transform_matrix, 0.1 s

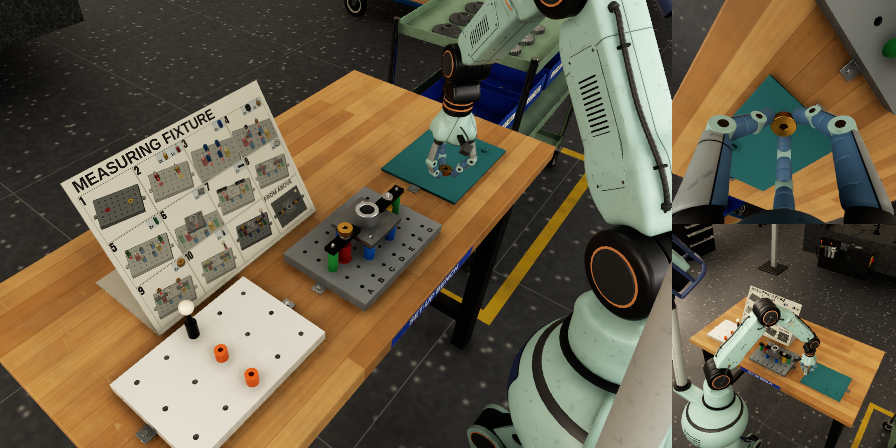R 401 -272 910, 0 0 -100, 96 26 0, 23, tips 0 -20 145, 17 9 146, -17 10 146. Base. Camera 4 610 1619, 45 -57 -69, -78 -63 1
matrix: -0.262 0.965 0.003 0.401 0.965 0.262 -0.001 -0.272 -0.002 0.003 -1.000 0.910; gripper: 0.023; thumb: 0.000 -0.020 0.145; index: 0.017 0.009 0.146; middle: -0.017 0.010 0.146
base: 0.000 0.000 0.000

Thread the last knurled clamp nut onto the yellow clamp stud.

matrix: -0.575 0.818 0.003 0.404 0.818 0.575 0.000 -0.245 -0.001 0.002 -1.000 0.931; gripper: 0.008; thumb: 0.000 -0.009 0.140; index: 0.002 0.001 0.138; middle: -0.001 0.001 0.138
